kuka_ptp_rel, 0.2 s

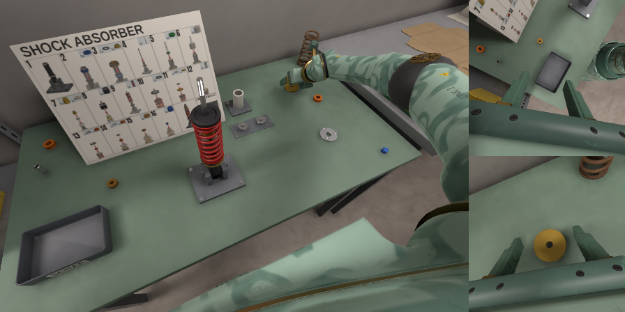R joints 82 45 -103 43 -95 22 8, 707 -510 34, 68 -10 -73, -15 -99 0, 82. L joints 140 72 -107 106 -95 108 -72, 454 327 364, 11 -33 -94, -96 -29 -1, 56. Torso joints 263. Camera 162 -27 545, 50 -21 -84, -39 -92 0

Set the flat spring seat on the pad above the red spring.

R: PTP_REL {A1 -2.18, A2 -1.53, A3 1.86, A4 -3.01, A5 2.84, A6 -0.76, A7 -3.67}
L: PTP_REL {A1 0.04, A2 0.04, A3 0.01, A4 0.06, A5 -0.01, A6 0.03, A7 0.02}
